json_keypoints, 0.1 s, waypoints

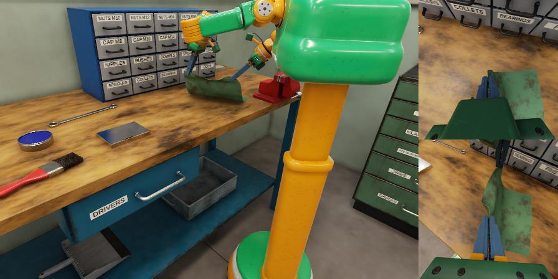R 238 239 1003, 17 68 -72, 97 -24 0, 2. L 310 426 1001, 16 32 -93, 89 -45 0, 2. Camera -830 361 1293, 88 -3 -48, -1 -100 4
{"right": {"points": [217.5, 157.6, 1088.5, 227.1, 241.6, 1002.7, 248.4, 236.3, 1002.8]}, "left": {"points": [290.4, 387.2, 1112.7, 319.4, 420.9, 1000.7, 299.8, 430.8, 1000.8]}}

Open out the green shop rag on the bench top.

{"right": {"points": [218.2, 155.5, 1203.3, 230.2, 239.3, 1117.7, 249.6, 234.3, 1117.8]}, "left": {"points": [288.1, 391.9, 1227.2, 323.0, 423.7, 1116.4, 305.1, 432.5, 1115.1]}}
